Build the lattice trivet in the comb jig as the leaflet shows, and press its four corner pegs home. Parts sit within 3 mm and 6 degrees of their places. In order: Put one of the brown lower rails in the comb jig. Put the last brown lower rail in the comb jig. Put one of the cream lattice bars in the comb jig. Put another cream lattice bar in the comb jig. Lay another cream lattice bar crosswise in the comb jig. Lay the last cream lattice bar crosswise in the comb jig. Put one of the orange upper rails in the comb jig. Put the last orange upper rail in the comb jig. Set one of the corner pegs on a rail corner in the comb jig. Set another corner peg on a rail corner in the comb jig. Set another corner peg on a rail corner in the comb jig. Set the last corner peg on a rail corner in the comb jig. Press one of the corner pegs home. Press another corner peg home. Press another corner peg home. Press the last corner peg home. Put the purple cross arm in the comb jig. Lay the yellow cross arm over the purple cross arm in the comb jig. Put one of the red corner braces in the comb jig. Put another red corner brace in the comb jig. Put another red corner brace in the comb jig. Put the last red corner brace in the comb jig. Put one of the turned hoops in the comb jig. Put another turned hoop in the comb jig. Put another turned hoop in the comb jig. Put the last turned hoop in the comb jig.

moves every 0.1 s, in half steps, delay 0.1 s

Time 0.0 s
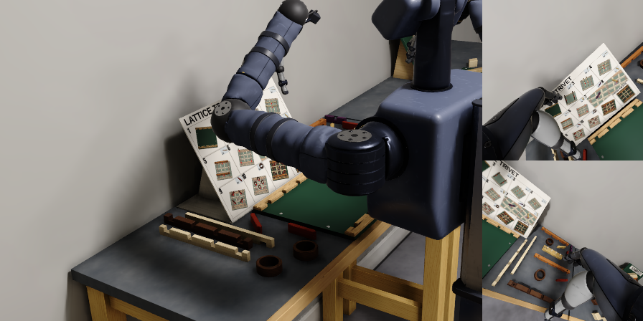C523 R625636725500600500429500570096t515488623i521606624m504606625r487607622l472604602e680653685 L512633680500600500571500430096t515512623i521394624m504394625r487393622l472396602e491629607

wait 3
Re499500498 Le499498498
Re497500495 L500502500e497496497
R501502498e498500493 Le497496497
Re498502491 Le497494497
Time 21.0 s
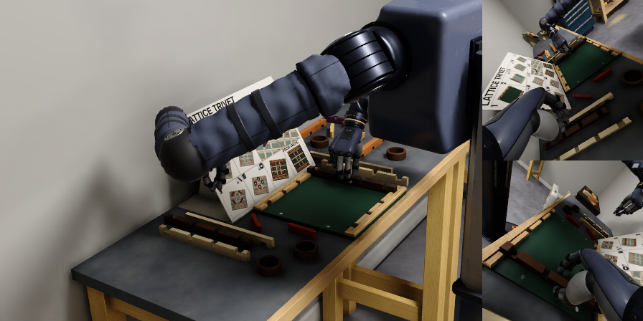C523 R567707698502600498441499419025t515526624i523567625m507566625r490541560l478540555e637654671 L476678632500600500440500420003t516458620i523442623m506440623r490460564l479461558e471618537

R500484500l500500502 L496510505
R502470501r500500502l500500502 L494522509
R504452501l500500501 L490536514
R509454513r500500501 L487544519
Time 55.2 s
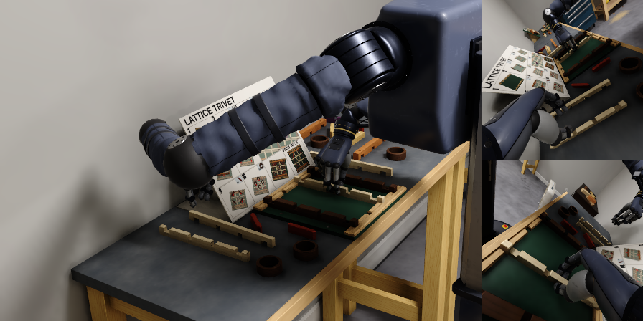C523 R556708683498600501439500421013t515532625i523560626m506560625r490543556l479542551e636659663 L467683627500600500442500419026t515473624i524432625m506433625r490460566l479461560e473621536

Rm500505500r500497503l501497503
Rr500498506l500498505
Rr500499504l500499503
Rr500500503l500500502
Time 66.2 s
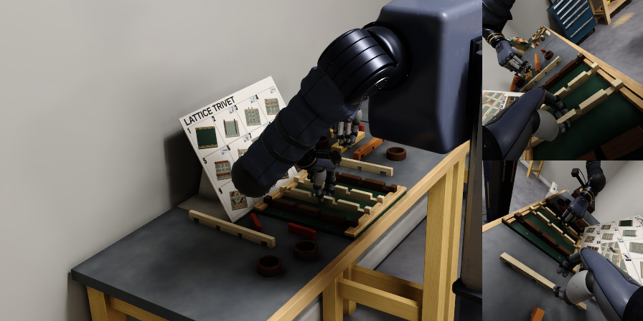C523 R572696734499600500441500419023t515528625i523565626m507566625r490540566l479539559e624638690 L546708669501600503440503420009t515464623i523440624m506441624r490457556l478458551e501647577

Lt500503500i500496500m500496500
hold
Lt500504500i500499500r500500501l500500501
Lt500504500i500500501m500498500r500501502l500500503
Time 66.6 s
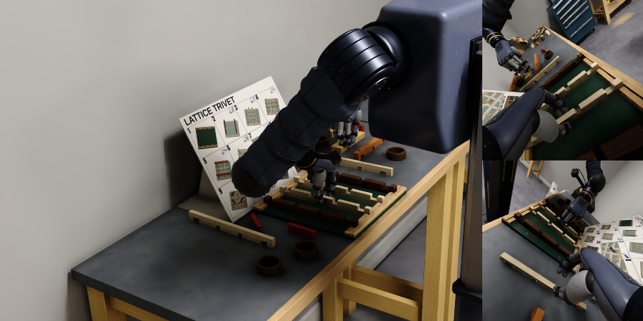C523 R572696734500600500441500419023t515528625i523565626m507566625r490540566l479539559e624638690 L545708669500600503440502420016t515467623i523436624m507437625r490457556l478458551e501647577

R500502500 L500496500t500504501i500499501r500502506l500501503
R500506500 L500490500i501498501m500498501r500501504l501502505e491492502
R498512499501500498500 L498482499l500501503
R499520498 L498472499r500502503
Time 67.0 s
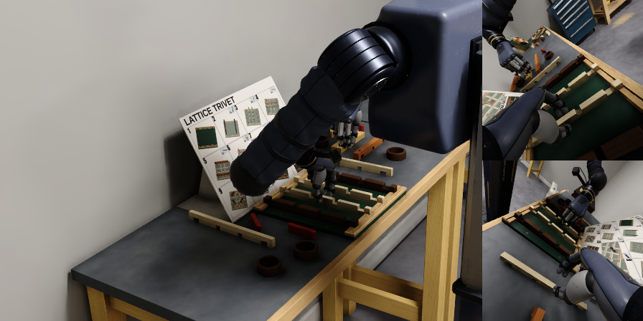C523 R572697734500600500441500419023t515528625i523565626m507566625r490540566l479539559e624637690 L545707669500600503440502420022t514471624i523435625m507435625r490459561l479460555e500646577

R501526498 L498464499t501501500r500502504l500500502
R501528498 L501460498
R499524498 L493462496r500500502
R499520498 L482464491499502502500r500499501l500500501
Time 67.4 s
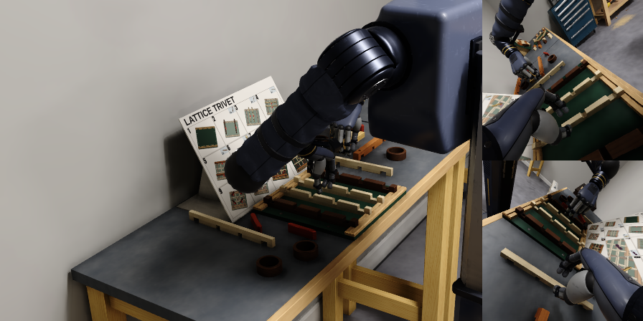C523 R572702734500600500441500419023t515528625i523565626m507566625r490540566l479539559e622638690 L545700668501600503440503420023t515472624i524435625m507434625r490461565l478460558e497644577

R500516500 L467470485r500499501l500500501
R500510500 L452478477
R500506500 L439482471l501501501
R498506499 L432484467
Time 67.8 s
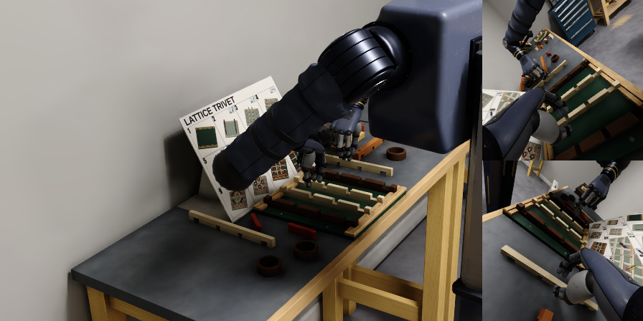C523 R572706733500600500441500419023t515528625i523565626m507566625r490540566l479539559e620638690 L538693665500600503439502421023t515472624i524435625m507434625r490460566l478460559e492641573

R498506499 L428486466498502499500
R500506500 L428488466
R500508500 L428488466
R500508500 L428486466498500499500
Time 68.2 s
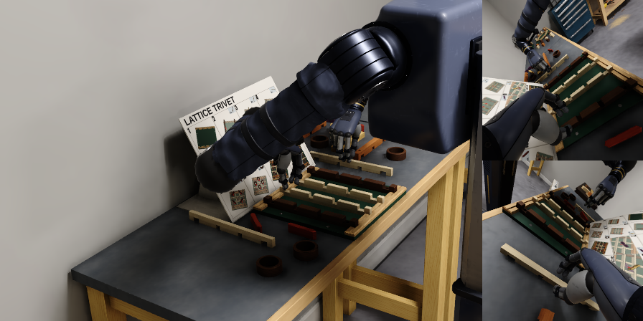C523 R572707733500600500441500419023t515528625i523565626m507566625r490540566l479539559e619637690 L521690656500600502438502421023t515472624i524435625m507434625r490460566l479461559e484637563

R500506500 L429486464
R501506498 L429486464498502499500
R501508498 L428488466
R500508500 L426488466
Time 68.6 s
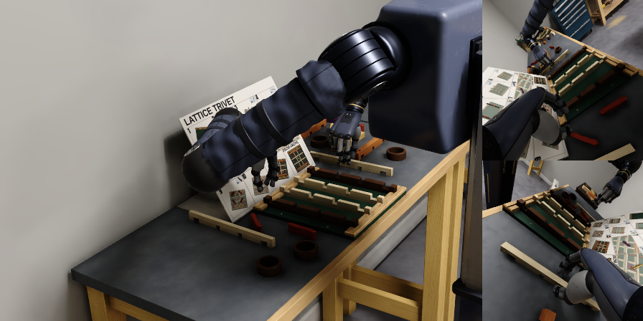C523 R572709733500600500441500419023t515528625i523565626m507566625r490540566l479539559e618637690 L505686648500600501438501422023t515472624i524435625m507434625r490460566l479461559e479632554

R500506500 L432488469498500499500
R500506500 L441488474
L456492480498500501500e488480484
R502502501 L473494486
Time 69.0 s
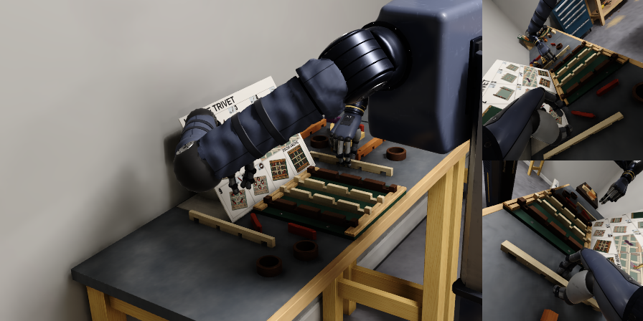C523 R572710733500600500441500419023t515528625i523565626m507566625r490540566l479539559e617637690 L491684642500600501438501422023t515472624i524435625m507434625r490460566l479461559e476628547

L484496491
L493500496
L496500499
hold
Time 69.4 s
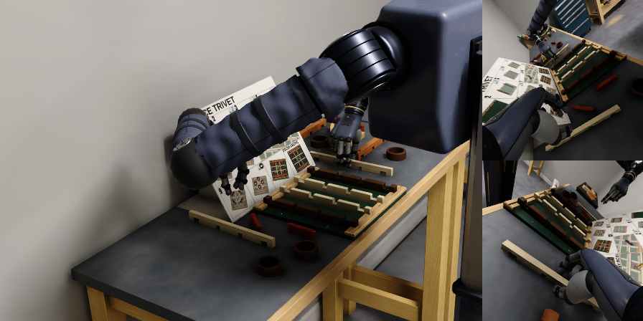C523 R572711733500600500441500419023t515528625i523565626m507566625r490540566l479539559e617637690 L488683640500600500438500422023t515472624i524435625m507434625r490460566l479461559e474626545

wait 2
Rt500506500i500495500m500495500
hold
Rt500506500i500494500m500495500
Rt500505500i500495500m500495500
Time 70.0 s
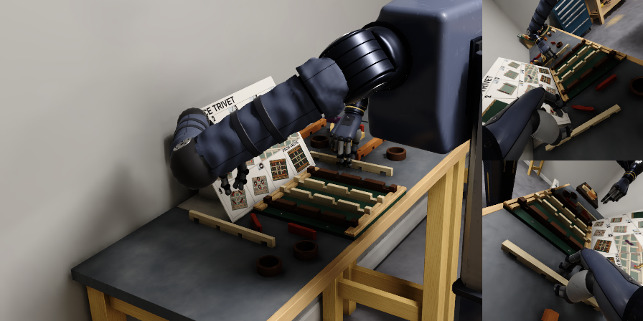C523 R572711733500600500441500419015t515531625i523562626m507562625r490540566l479539559e617637690 L487683640500600500438500422023t515472624i524435625m507434625r490460566l479461559e474626545

Rt501509497i500496498m500496498r500500499
Rt502517494i499492497m499492497r500500497l500500498
Rt502518493i499492497m499493496
Ri498491497m499492497r500500497l500500497
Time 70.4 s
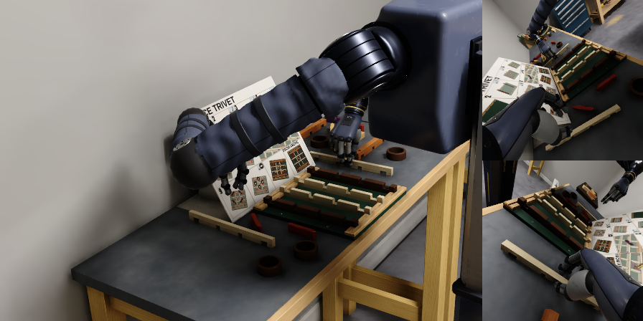C523 R572711733500600500441500419008t515536624i524559625m506559625r490540565l479539559e617637690 L487683640500600500438500422023t515472624i524435625m507434625r490460566l479461559e474626545

Rt501517493i498490496m500492496r500500497
Rt501516494r500500497l501500498
Rr500500497l501501498
R498496499t502517494i499491497r500500497l500501498
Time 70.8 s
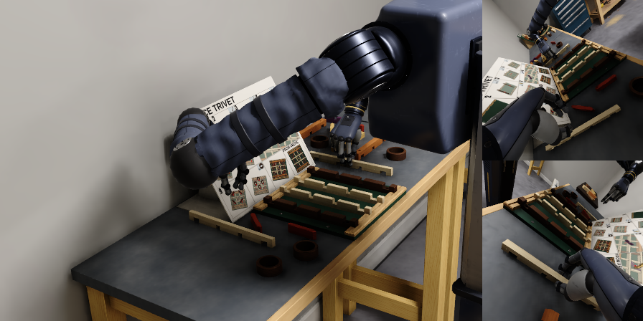C523 R572711733500600500441500419007t515536624i523558625m507558625r490540562l479539556e617637690 L488683640500600500438500422023t515472624i524435625m507434625r490460566l479461559e474626545

R500488500
R502474501t502518493r500501497l500500498
R500458500
R501450498t502517494l500501498
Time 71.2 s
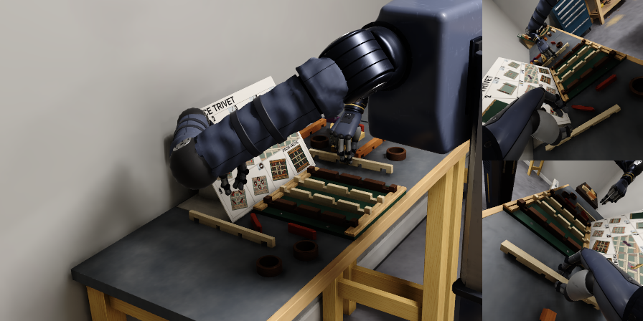C523 R572708733500600500441501419007t515536624i524558625m507558625r491540559l479540553e619638690 L487683640500600500438500422023t515472624i524435625m507434625r490460566l479461559e474626545

R501448498498502499500
R498454493498506499500t502516494r499501499
R496464484500510500500
R495476474500518500500
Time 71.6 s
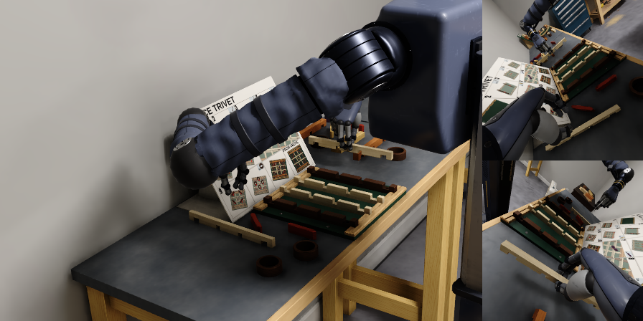C523 R572697733500600500439500421007t515536624i524558625m507559625r490541557l479541552e624638690 L488683640500600500438500422023t515472624i524435625m507434625r490460566l479461559e474626545

R492488467500524500500r500502499
R492496461500528500500
R491500458500530500500
R489500456499530502500
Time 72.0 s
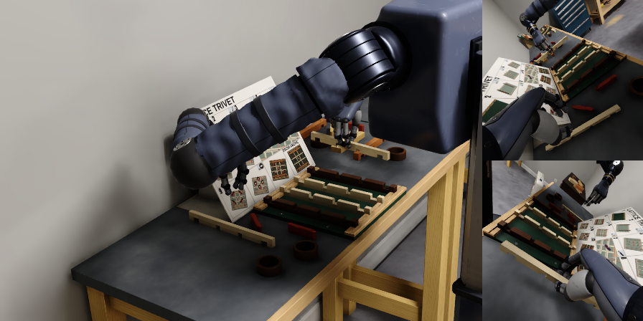C523 R571693726501600500427501432007t515536624i524558625m507559625r490543556l479541551e633645684 L488683640500600500438500422023t515472624i524435625m507434625r490460566l479461559e474626545

R489498458499530502500
R491498458500532500500
R491500458500532500500
R491500456500530500500
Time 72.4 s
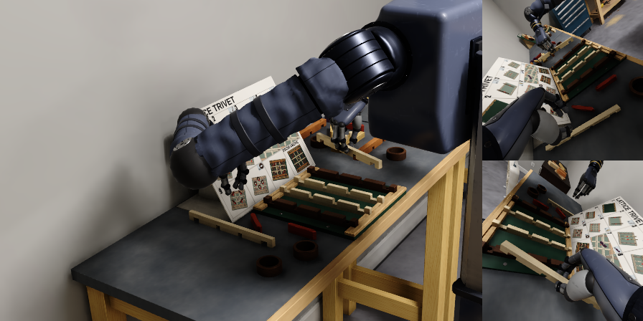C523 R568693716501600500413501452007t515536624i524558625m507559625r490543556l479541551e640651674 L487683640500600500438500422023t515472624i524435625m507434625r490460566l479461559e474626545

R489500456500530500500
R489498458500530500500
R491498458499530502500
R490498460499530502500
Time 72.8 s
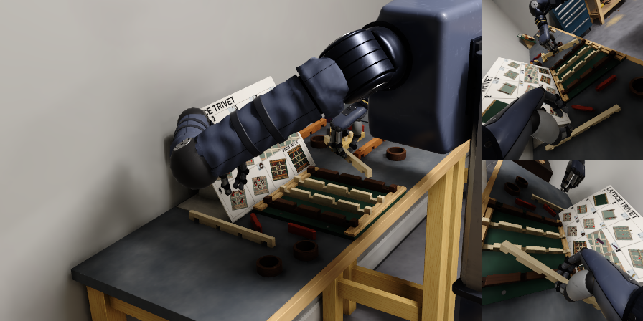C523 R566693708501600500404501471007t515536624i524558625m507559625r490543556l479541551e646656664 L488683640500600500438500422023t515472624i524435625m507434625r490460566l479461559e474626545

R491500458500530500500
R491500458500530500500
R489498458500530500500
R489498458500530500500 L500500500
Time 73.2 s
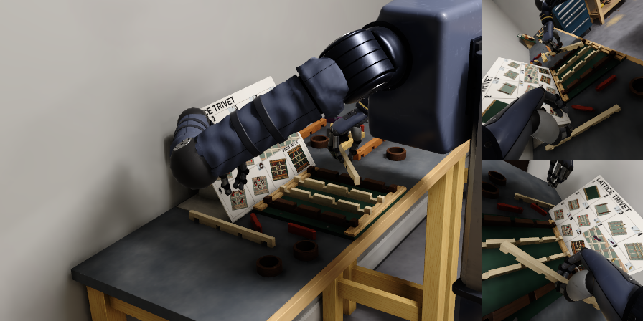C523 R564693699500600500400500494007t515536624i524558625m507559625r490543556l479541551e648660653 L488683640500600500438500422023t515472624i524435625m507434625r490460566l479461559e474626545

R489498456500530500500e490518437
R489498456500530500500
R489498458500530500500
R491500458501530498500e490510444
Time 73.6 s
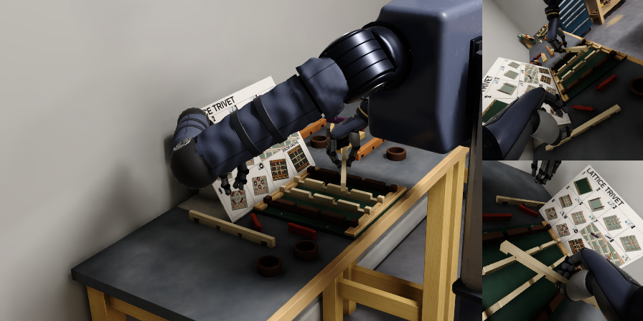C523 R562693689500600500402500518007t515536624i524558625m507559625r490543556l479541551e647664640 L488683640500600500438500422023t515472624i524435625m507434625r490460566l479461559e474626545

R491500458501530498500e498504454
R491498458500530500500e503500459
R491498458500530500500e502500461
R492502461500528500500e504500470
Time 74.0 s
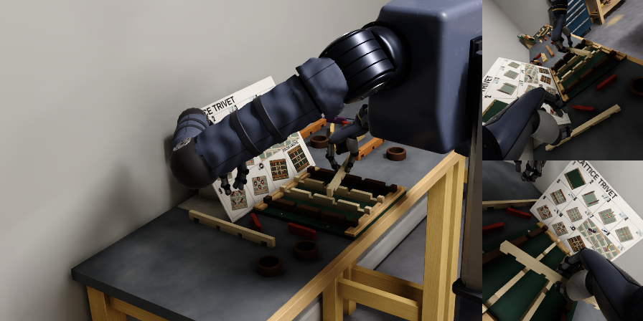C523 R560692680500600500408500540007t515536624i524558625m507559625r490543556l479541551e646665629 L487683640500600500438500422023t515472624i524435625m507434625r490460566l479461559e474625545

R492506469500524500500e505498481
R493514479500516500500e510498494
R497522489500508500500e517496513
R501526496e520496518
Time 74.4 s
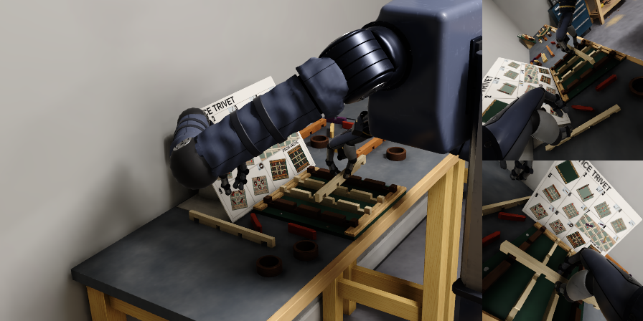C523 R558694672500600500419500559007t515536624i524558625m507559625r490543556l479541551e648665624 L487683640500600500438500422023t515472624i524435625m507434625r490460566l479461559e474626545

R502526501e512496508
R501520498e504498499
R499512498
R500508500
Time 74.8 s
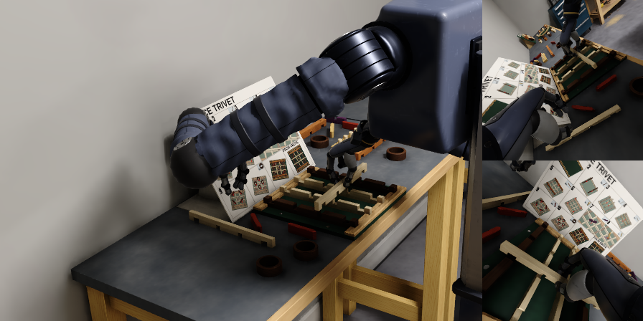C523 R558699671500600500420500559007t515536624i524558625m507559625r490543556l479541551e650664626 L488683640500600500438500422023t515472624i524435625m507434625r490460566l479461559e474626545

Rt503515495m499493497
hold
hold
R501500498501502502500
